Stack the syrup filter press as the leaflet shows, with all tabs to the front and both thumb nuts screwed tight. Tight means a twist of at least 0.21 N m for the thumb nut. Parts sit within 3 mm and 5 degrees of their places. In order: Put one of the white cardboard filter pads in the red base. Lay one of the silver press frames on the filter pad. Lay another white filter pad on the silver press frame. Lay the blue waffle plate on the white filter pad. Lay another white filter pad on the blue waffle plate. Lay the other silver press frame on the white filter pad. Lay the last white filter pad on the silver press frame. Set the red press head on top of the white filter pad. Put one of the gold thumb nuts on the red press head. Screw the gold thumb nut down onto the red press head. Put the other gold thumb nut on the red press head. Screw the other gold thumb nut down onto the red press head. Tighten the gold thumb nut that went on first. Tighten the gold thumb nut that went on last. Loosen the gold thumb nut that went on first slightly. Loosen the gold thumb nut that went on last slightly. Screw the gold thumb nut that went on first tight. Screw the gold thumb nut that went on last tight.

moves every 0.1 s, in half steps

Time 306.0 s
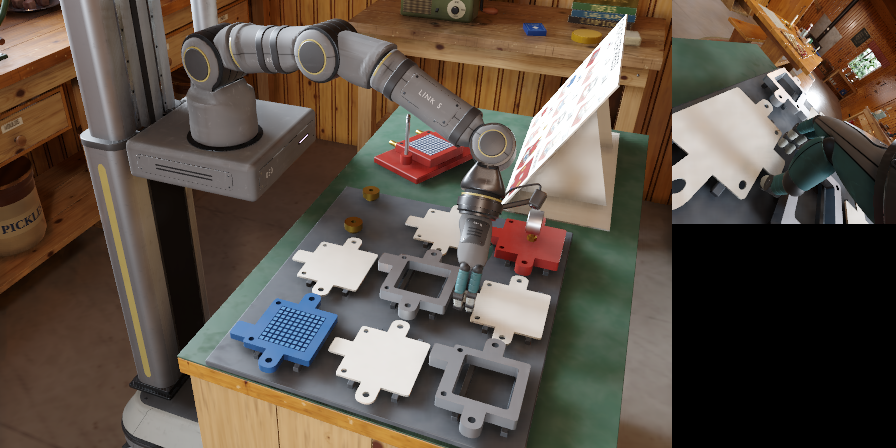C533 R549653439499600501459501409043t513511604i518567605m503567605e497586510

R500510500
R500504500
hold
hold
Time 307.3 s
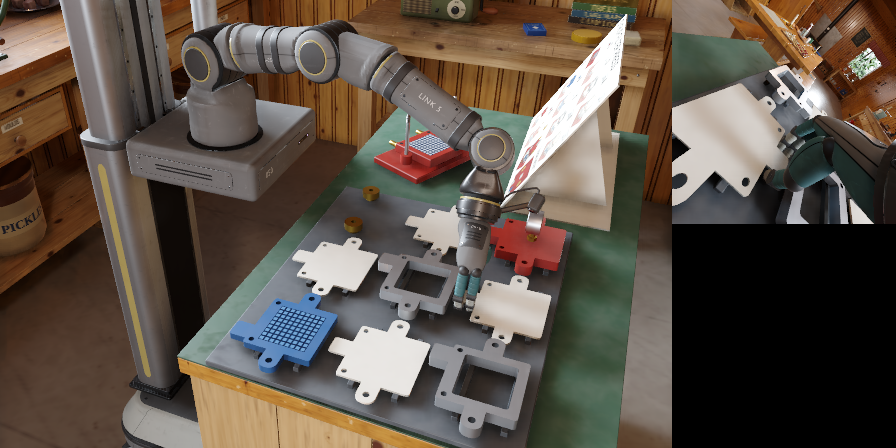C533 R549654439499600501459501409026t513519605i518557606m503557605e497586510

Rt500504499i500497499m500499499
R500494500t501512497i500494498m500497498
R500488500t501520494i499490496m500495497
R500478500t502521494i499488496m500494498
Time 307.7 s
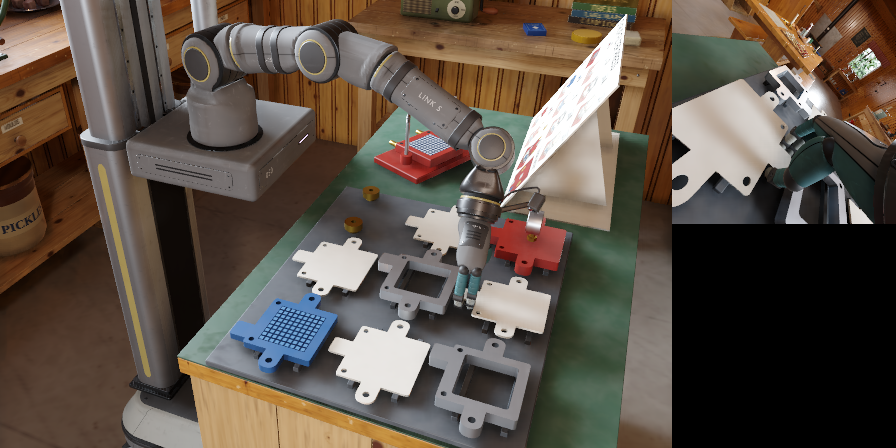C533 R549654439499600501459501409015t513526603i518552604m503554604e497585510

R500472500t501515495i499490497m500495499
R500464500t501509498i500492498m500496500
R500460500t500505499m500497500
R500462500t501506498i500494498m500496499
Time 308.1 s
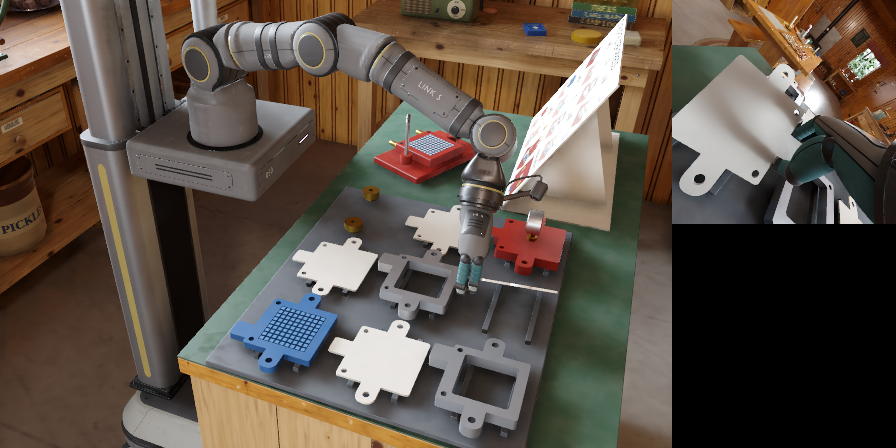C533 R549648439499600501459501409000t514537601i517545603m503548603e496583511

R501466498t501508497i500493498m500496499
R501472498i500492498
R500480500t501508497m500498500
Rt501509497i499492497m500498500
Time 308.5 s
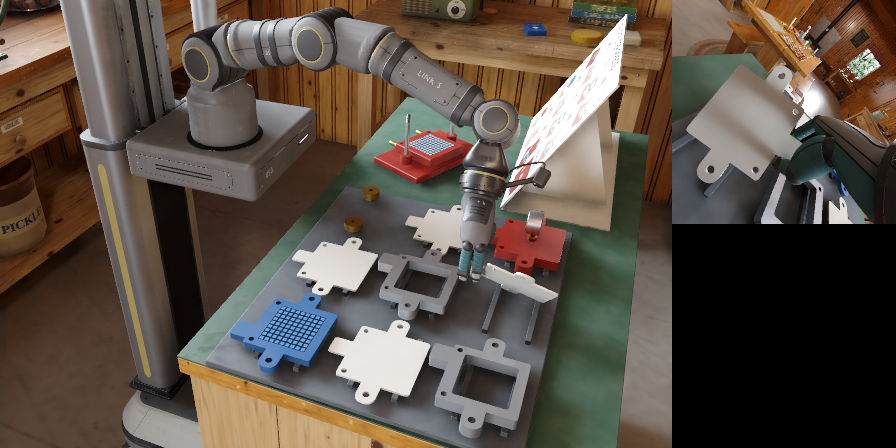C533 R550643439499600501459501409000t514537601i518544603m503545602e496581511

Ri499491496m500498500
R498498499t501510496m500497500
Ri499490496
hold
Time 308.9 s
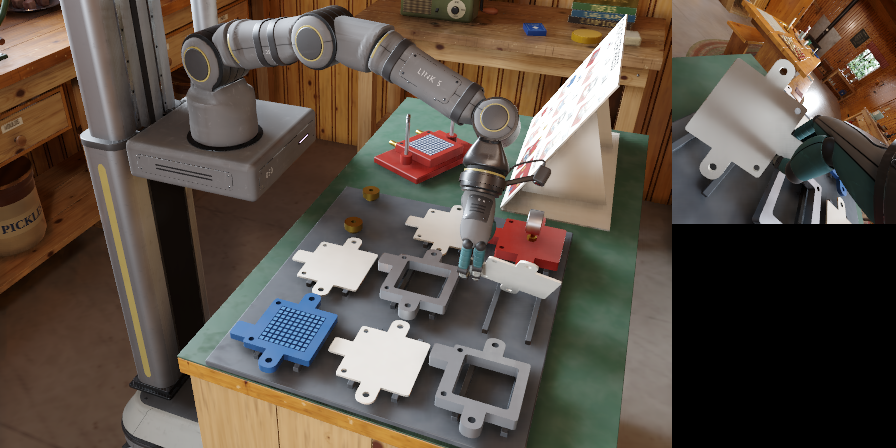C533 R549643439499600501459501409000t513538601i518544604m503543603e495580511

Rt502510496
Ri500489496m500498499
R500500500503500499500t502511496
hold
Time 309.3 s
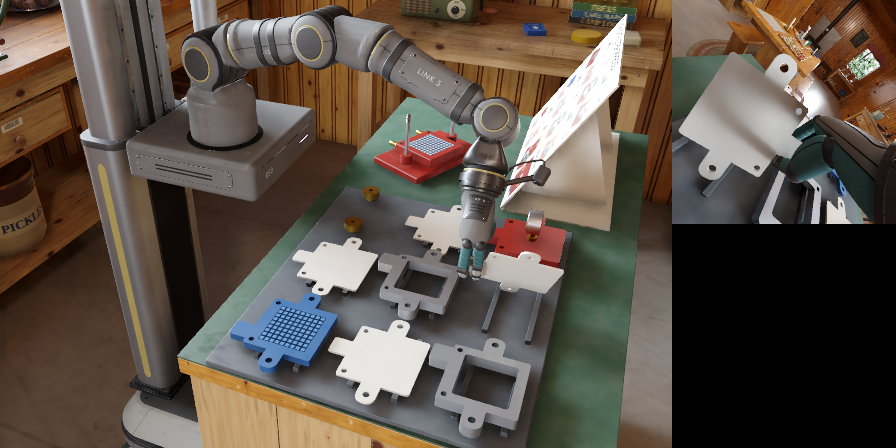C533 R549643439499600502459501409000t513538601i519543604m503542603e495580511

R499500502505500498500t502511495m501497499
R499500502505502498500t502511495
R499500502508502497500t502511495
R500500500511502496500m500497499
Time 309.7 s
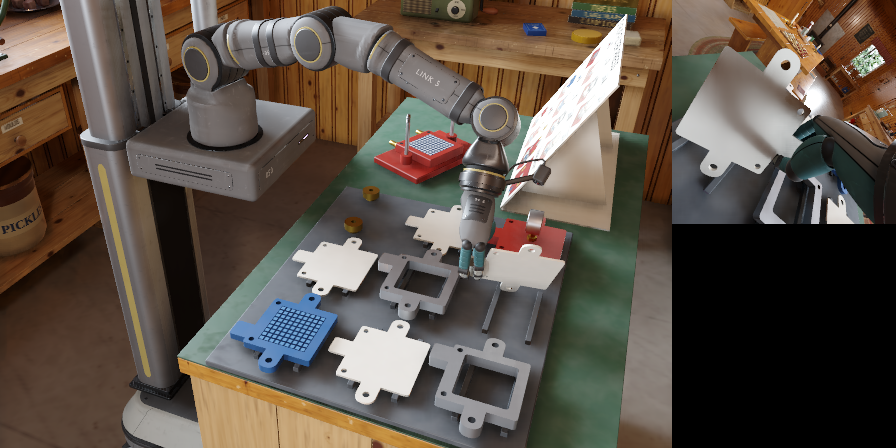C533 R549643440501600505459505409000t513539601i520542604m504542603e495581510

R500500500513502495500
R499500502515502496500
R499500502515504496500t502511495
R499500502513504495500
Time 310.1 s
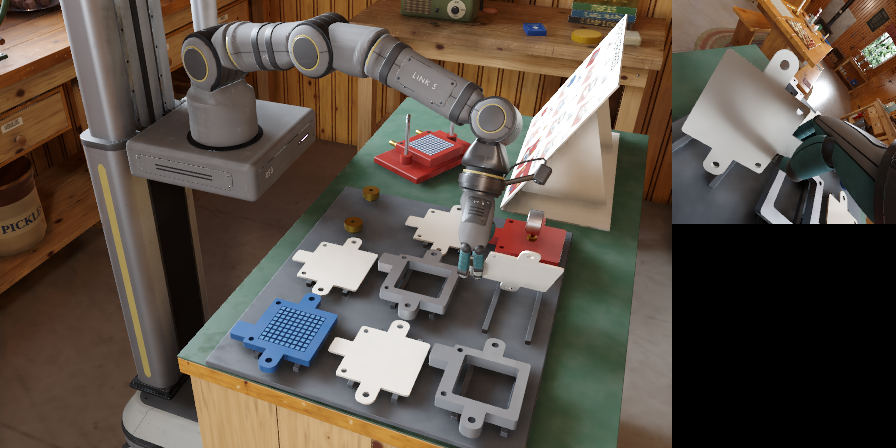C533 R550643440503599513458513410000t513539601i520542604m504542603e494583508

R501502503512502497500
R500500504511502496500
R500500504508502497500
R499500502505502498500
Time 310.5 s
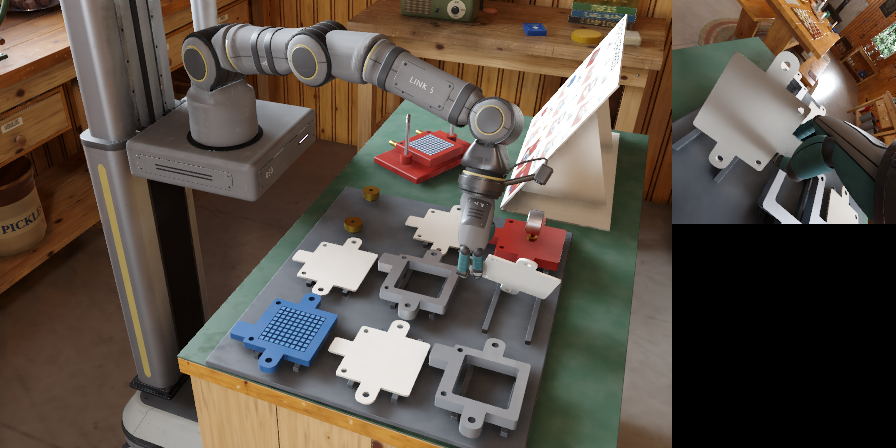C533 R550643441506598519457520412000t513540601i520542604m504542603e494585507

hold
R500500500503500499500
hold
hold
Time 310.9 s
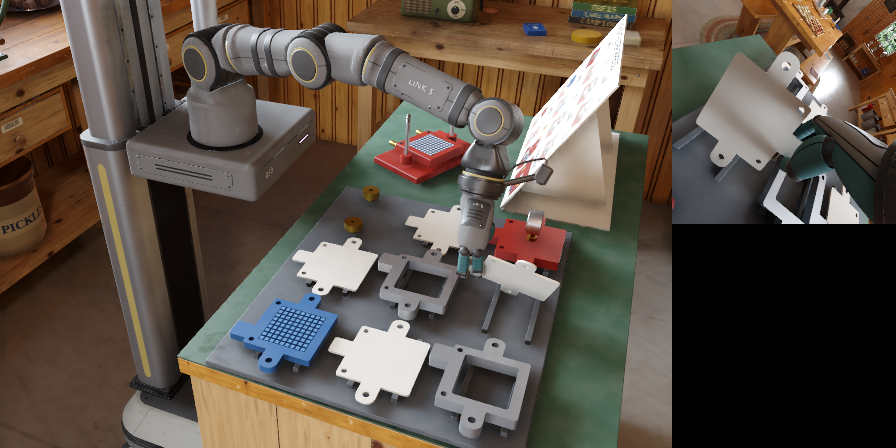C533 R550644441507598521457522413000t513540601i520542604m504542603e494586506

R499500497497500501500i497490496
R498502495495498502500t501506498i497493497m500499500
R497504492493496501500t500498501i498499499m500503501
R496504489492496503500t500493503i498505501m500505502
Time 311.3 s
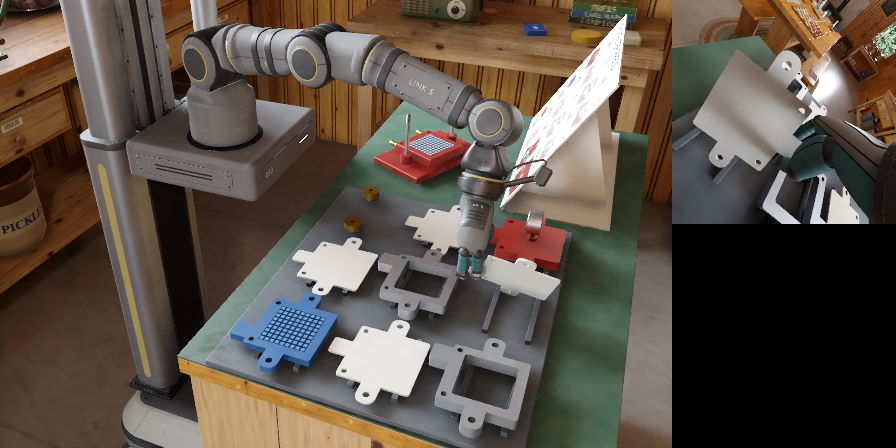C533 R550644440506598519457519412000t512538602i519542605m504542604e494586506

R496504489490496502500t500493502i499505501m500505501
R496506489489494504500
R496506489488494503500i499502500
R494506489488494503500
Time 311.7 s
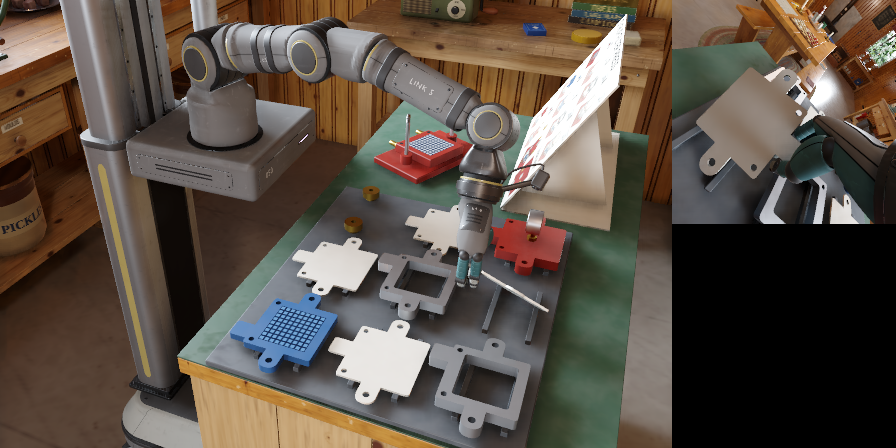C533 R549645438503599513460513409003t512532604i518547605m504547605e494584507

R495506487488494503500
R494506489488494503500
R494506489489494504500
R495504491489496504500
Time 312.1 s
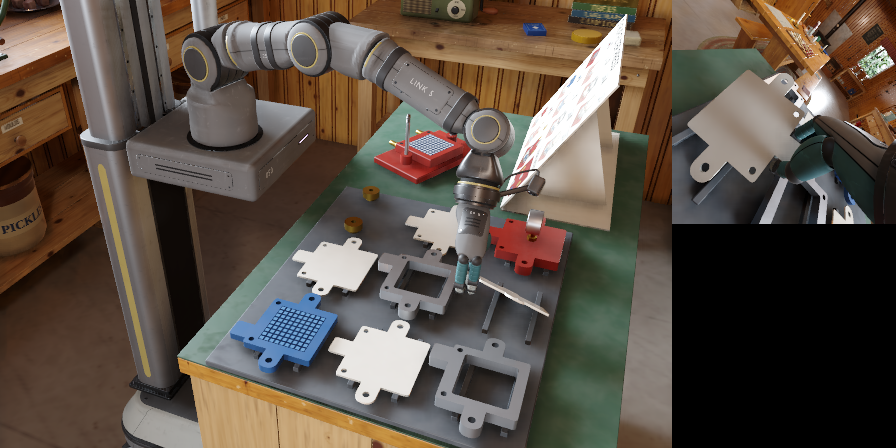C533 R548646436501600506463506407003t512531604i518548605m504547605e494582508

R497504492492498503500
R499502493493498501500
hold
hold
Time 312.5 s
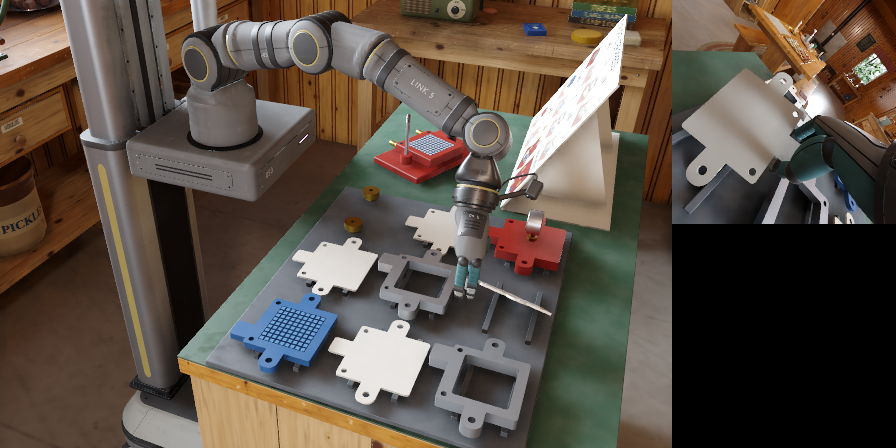C533 R547647435499600502464502407003t512531604i518548605m504547605e494582509

hold
R500502500t501497500i500503500m500503500
R501506503
R501512503
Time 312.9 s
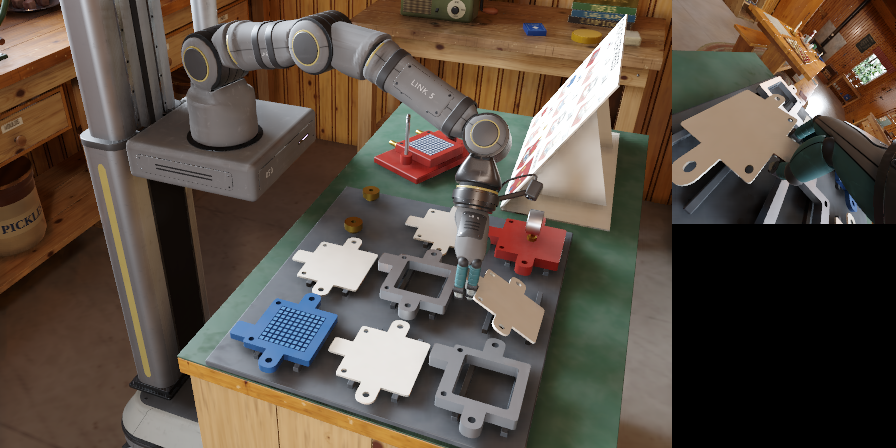C533 R548647435500600502464501407008t513529604i518550605m504550605e494582509

R500514504
R500516504
R500514504
R500512504
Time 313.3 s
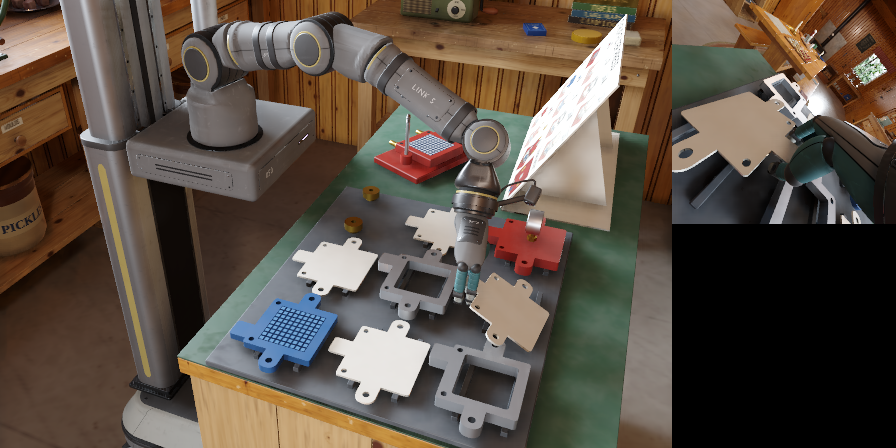C533 R548650436500600502464501407009t513529604i518551605m504550605e495582509

R500508504
R501504503
hold
hold
hold
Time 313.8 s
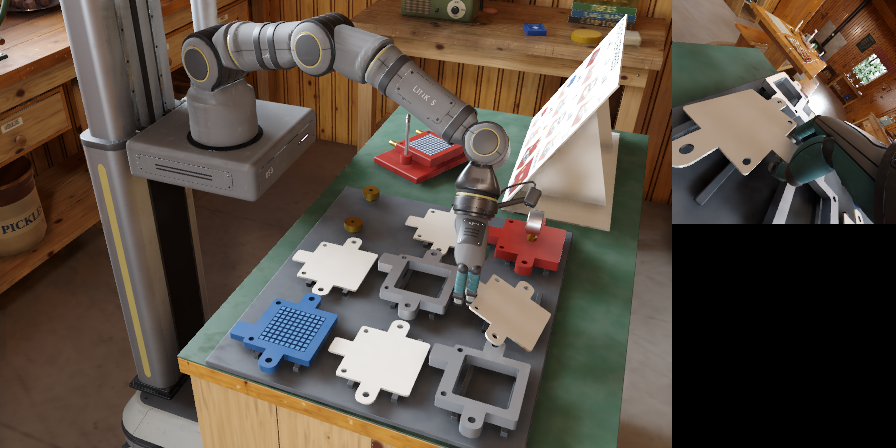C533 R548651436500600502464501407009t513529604i518551605m504550605e495583509

R498504499500502500500t500496500i500503500m500504500
R498506499500504500500
R497510501500508500500i500503500
R497512503500510500500
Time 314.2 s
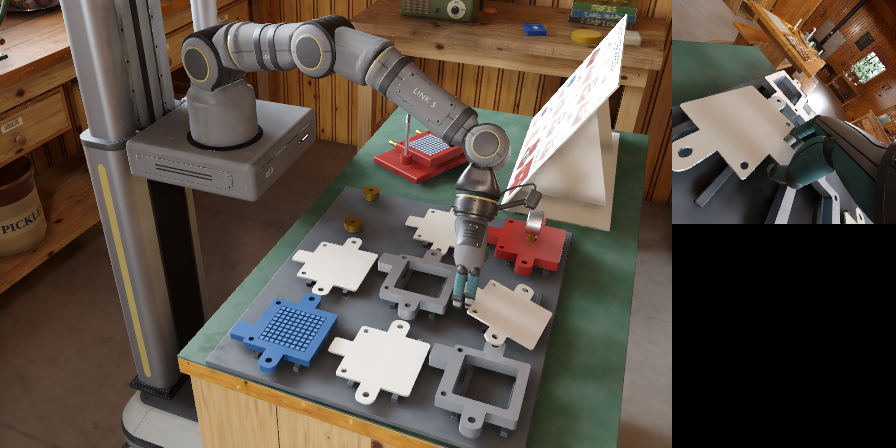C533 R548652436500600502462501407016t513525604i518553605m504554605e495584509

R497512503500508500500
R497508501500506500500
R497506501
hold
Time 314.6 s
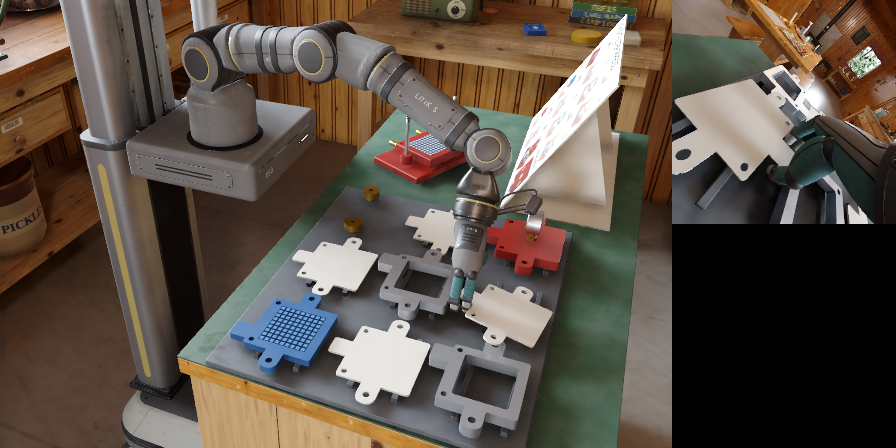C533 R547654437500600502458501409017t513525604i518554605m504554605e496586509

hold
hold
Rt500497500i500503500m500503500
hold
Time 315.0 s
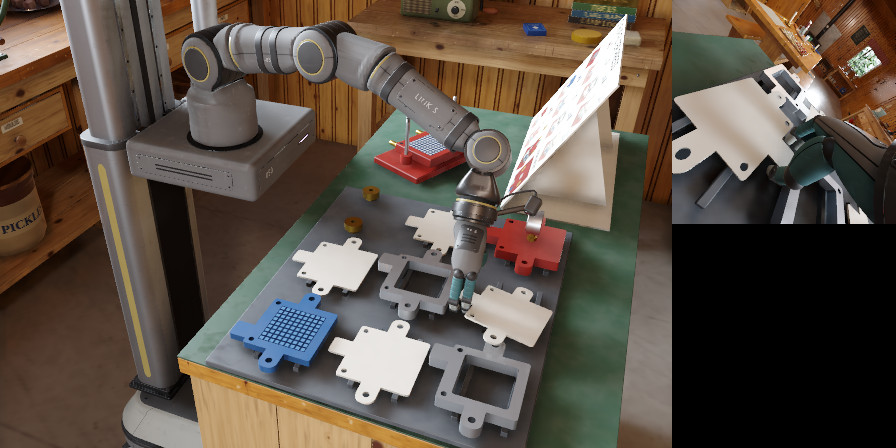C533 R547654437499600502458501409017t513524604i518554605m504555605e496586509

hold
hold
hold
hold
Rt500494500i500506500m500506500
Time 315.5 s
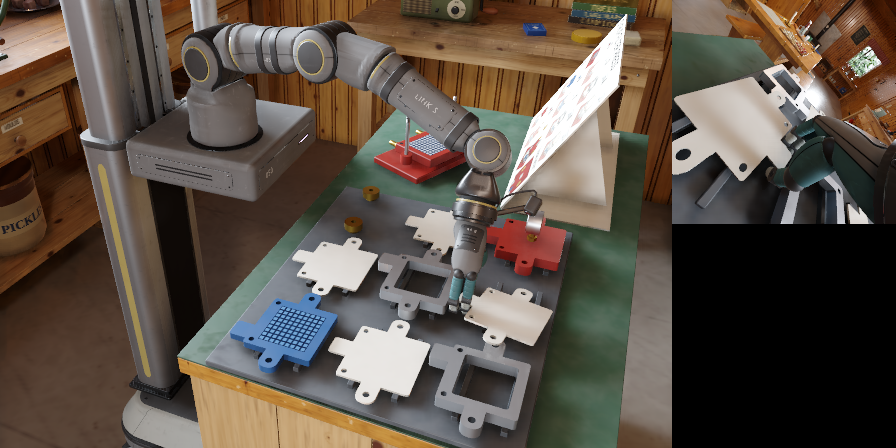C533 R547654437499600502458501409022t513522604i518557605m504557605e496586509

hold
hold
hold
hold
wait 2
